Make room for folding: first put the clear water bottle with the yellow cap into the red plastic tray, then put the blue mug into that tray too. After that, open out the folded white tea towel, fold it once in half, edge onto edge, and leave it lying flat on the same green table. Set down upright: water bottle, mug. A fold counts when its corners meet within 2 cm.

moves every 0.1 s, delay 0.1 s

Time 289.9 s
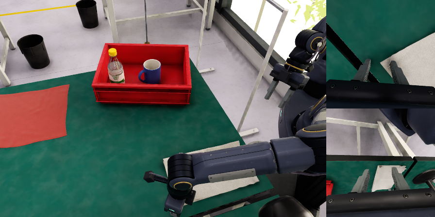C548 R600664403468588464555486418049e678567447 L511697320500600500536500593045e585613322

L498501498
L499501499
L499500499
L500500500
hold
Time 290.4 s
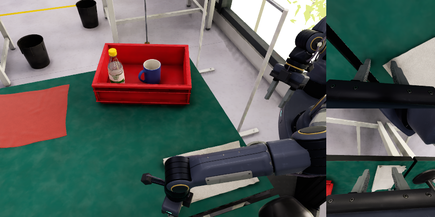C548 R600664403468588464555486418049e678567447 L510698319500600500537500593045e584615322

L502500500
hold
hold
L501500501
hold
L501500500
L501499500
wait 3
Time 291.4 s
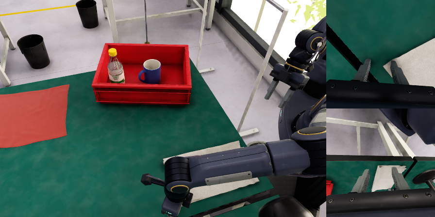C548 R600664403468588464555486418049e678567447 L510698319500600500537500593045e584615322

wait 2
L502499500
L502499499
L502499498
L502499497
L502499497
L502499498
L502499498
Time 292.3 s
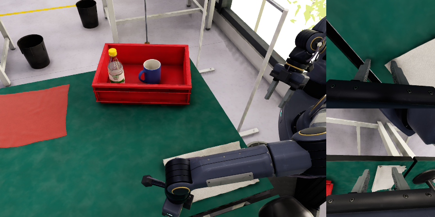C548 R600664403468588464555486418049e678567447 L510698318500600500536500593045e585615321

L501499498
L501499498
L502499499
hold
hold
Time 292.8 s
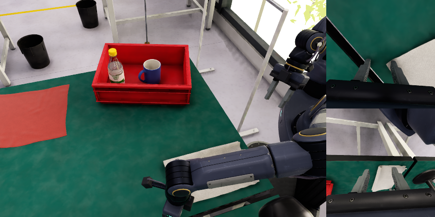C548 R600664403469588464555486418049e678567447 L511698317500600500537500593045e585615321

L501499500
hold
hold
hold
L501500500
hold
L501501500
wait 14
L501502500
L501501500
hold
hold
hold
L501498500
L501496500
L502493501
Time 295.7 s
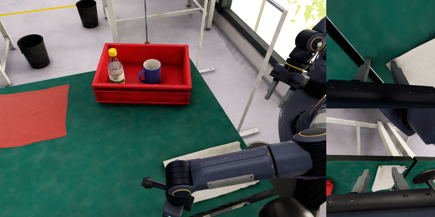C548 R600664403469588464555486418049e678567447 L510698316500600501537499593045e585615321

L502489501
L502485501
L503484502
L505484502
L507484502
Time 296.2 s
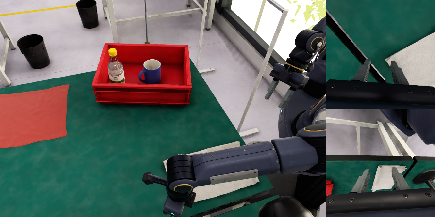C548 R600664403469588464555486418049e678567447 L511691317500600500537500593045e587611322

L507486502
L505489501
L504494501
hold
hold
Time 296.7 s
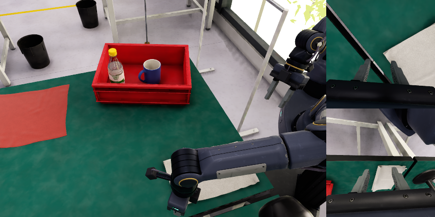C548 R600664403469588464555486418049e678567447 L514686317500600500536500593045e589608322

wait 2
L505497504
L509495507
L514492509500499500500
L519491511
L523489515500498500500
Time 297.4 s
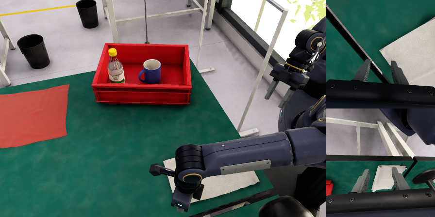C548 R600664403469588464555486418049e678567447 L518684321500600500536500593045e594602323

L528487518
L530488517500498500500
L531491515500497500500
L534492513500496500500
L535492512500496500500
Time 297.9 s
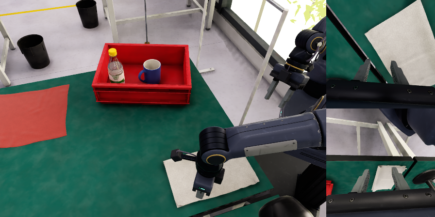C548 R600664403469588464555486418049e678567447 L533679329499600500531500595045e607588328

L534493512500496500500
L534495513500496500500
L533495512501495500500
L533494512501495499500
L533495512500495499500
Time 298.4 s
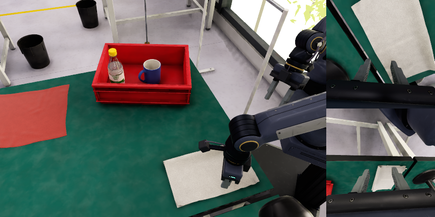C548 R600664403469588464555486418049e678567447 L551676336499600500523500597045e619575341

L533497512500494500500
L524498508500496500500
L512499504500498500500
L507500502
L507499503500499499500
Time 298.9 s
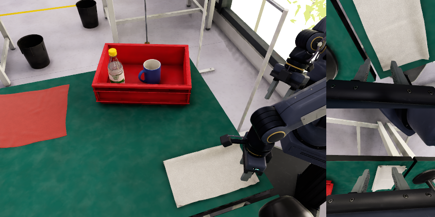C548 R600664402469588464555486418049e678567447 L564675340499600500516500599045e625569353

L508499503
L508499503500499500500e506499502
L508499502500498501500
L508499504
L508499503500498500500e506499499
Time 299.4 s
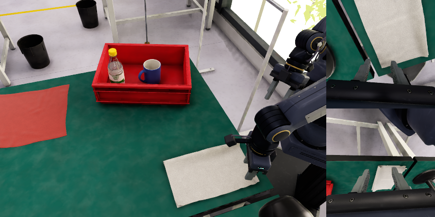C548 R600664403468588464555486418049e678567447 L567675341499600500514500599045e628568355

L510499502
L521500505500496500500
L532500506500493500500e525496509
L537499506500493500500
L536500505500493500500
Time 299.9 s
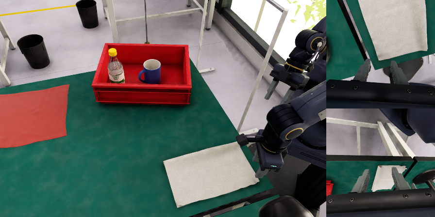C548 R600664403468588464555486418049e678567447 L580676344499600500505500600045e639567359

L530500503500493500500e525500509
L525500502500494499500
L519499501500496499500e517501503
L513499501500497500500
hold
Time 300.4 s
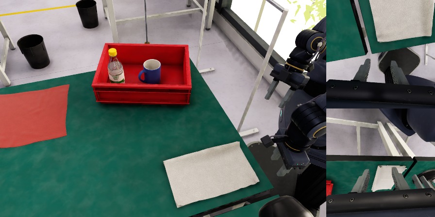C548 R600664403468588464555486418049e678567447 L592676345499600500495500600045e650567362

hold
hold
hold
hold
hold
L500500500
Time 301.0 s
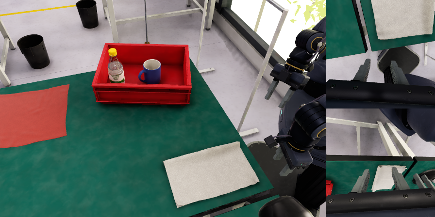C548 R600664403468588464555486418049e678567447 L592676345499600500494500600045e650567363

hold
hold
R501499501500500500540 L501498501500500500540
L501496501500500500540
L502493500500500500540e508502497
L502489500500500500540
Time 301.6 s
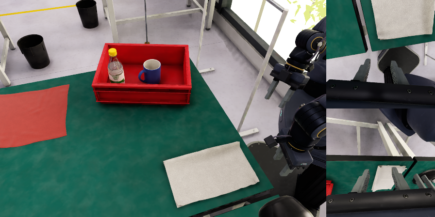C548 R600664403469588464555486418049e678567447 L592675345500600500494500600054e651567362

L502485500500500500529e515503499
L503482501e518505498
L504480500e521506497
L505478500
L505477500e519506498
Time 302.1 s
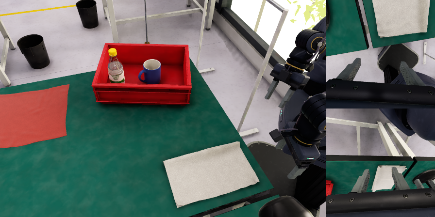C548 R600664403469588464555486418056e678567447 L594666344499600500494500600090e661570362

L503480501e516506494
L502484501
L502488500
L502492501
L501495501
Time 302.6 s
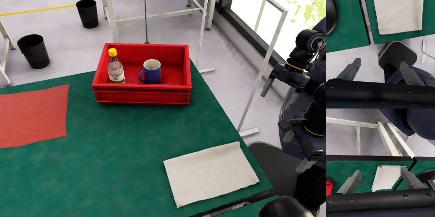C548 R601664403469588464555486418089e678567447 L595657344500600500494500600090e667572360

hold
hold
hold
hold
hold
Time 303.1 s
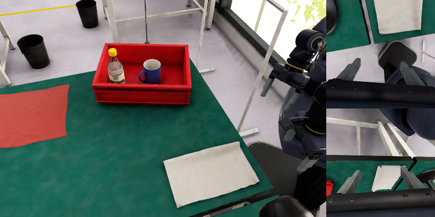C548 R601664403469588464555486418089e678567447 L595656344500600500494500600090e667572360

R500500501
hold
hold
hold
hold
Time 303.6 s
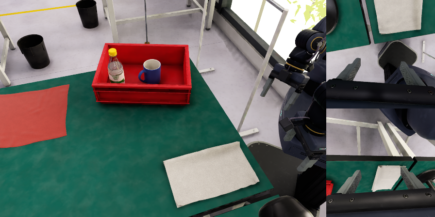C548 R600664403469588464555486418089e678567447 L595656344500600500494500600090e667572360

done
